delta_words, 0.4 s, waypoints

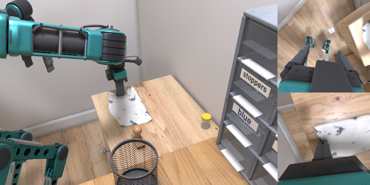R -111 619 809, 2 100 -4, 35 -4 -94, 4. L -397 455 780, 0 100 0, 91 0 -41, 94. Camera 633, -3 61 79, 100 6 0

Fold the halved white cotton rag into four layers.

R right 6 up 35 near 16 tipaway 1 close 1 L right 0
